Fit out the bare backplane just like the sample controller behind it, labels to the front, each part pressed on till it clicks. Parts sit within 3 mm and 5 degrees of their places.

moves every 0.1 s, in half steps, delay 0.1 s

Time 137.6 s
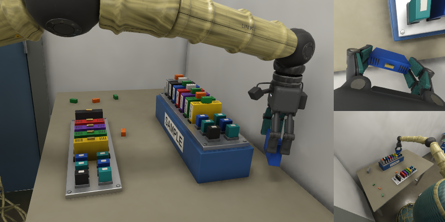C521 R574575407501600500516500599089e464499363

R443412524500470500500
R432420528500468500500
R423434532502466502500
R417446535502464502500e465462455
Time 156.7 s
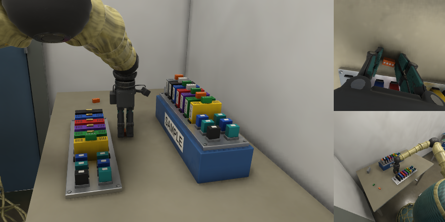C521 R473602465500600500517500401034e461500354

R500500502500502500490
R500498500500500500490
R500486500500500500490
R498472500
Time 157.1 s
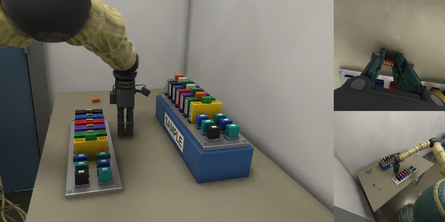C521 R473601465500600500516500401029e461500354

R498462500
R498462500e492484492
R498476500e495492495
Re498498498
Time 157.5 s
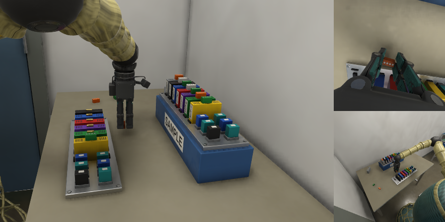C521 R472594465500600500516500401029e460496352

hold
hold
R498484498498506500500
R497470493498514500500
R487454483500526500500e481478473
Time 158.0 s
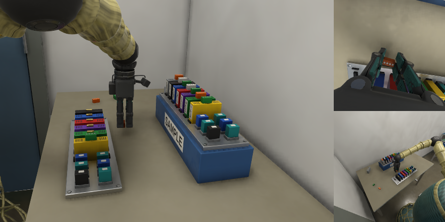C521 R472592465500600500514500401029e459495352

R480448471500540500500e474476461
R475452456500552500500e466472451
R470464448500558500500e463474447
R469474444500562500500e461478444
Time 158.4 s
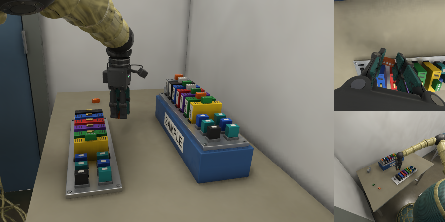C521 R469582458500600500486500401029e454490344

R468484442500564502500e461482446
R466494441500564502500e463492447
R466500441498562502500e464500447
R466500441498562502500e461500444
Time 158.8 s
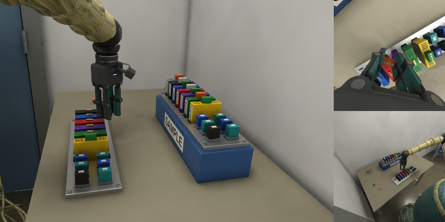C521 R462579446500600501442501419029e445486331

R467500444500560502500e459500446
R474500451500554500500e463502453
R480498461498546500500e471502463
R486500472498538502500
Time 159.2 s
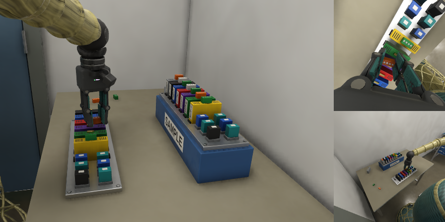C521 R455579434500600501412501452029e436487319

R490502481498530502500
R496506491500516500500
R498510500500504500500
R500508502
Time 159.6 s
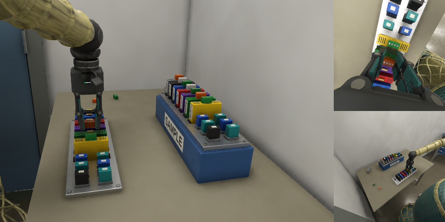C521 R453579429500600500404500472029e433487315

hold
hold
hold
R500504502
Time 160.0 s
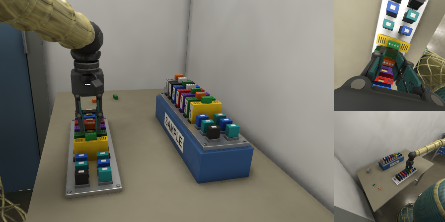C521 R453580429500600500404500472029e434487316

R500508502
R500510500
R500510500
R500512500
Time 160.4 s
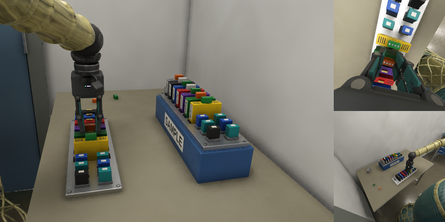C521 R453582429500600500404500472029e434488316

R500514502
R500514502
R500512502
R500514502
